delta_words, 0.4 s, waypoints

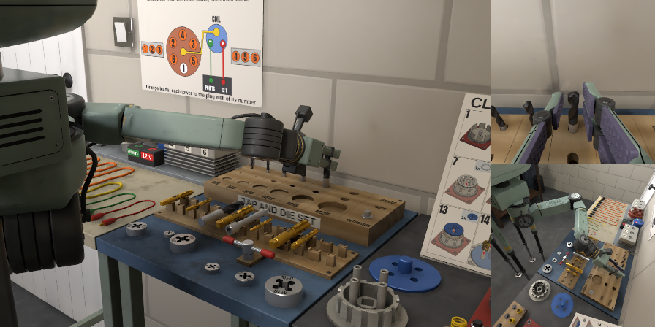R 170 312 1035, 57 36 74, 79 0 -61, 25. Base. Camera 416, 0 30 95, 100 -1 0

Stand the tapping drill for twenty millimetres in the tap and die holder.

R left 12 up 6 near 14 tipnear 2 tipleft 1 B500500500
